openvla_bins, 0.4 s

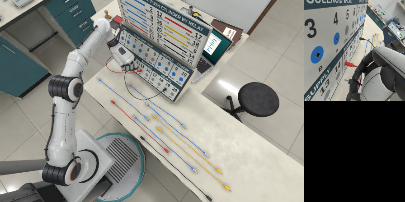R -151 -223 955, 1 46 89, 77 56 -30, 0, tips 25 52 154, 26 79 157, 9 65 89, -14 62 79, -32 60 72. Base. Camera 892, -5 -35 -93

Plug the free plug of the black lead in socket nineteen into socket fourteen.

131 127 130 130 129 130 1 128 128 128 128 128 128 128 128 128 128 128 128 128 128 128 128 128 128
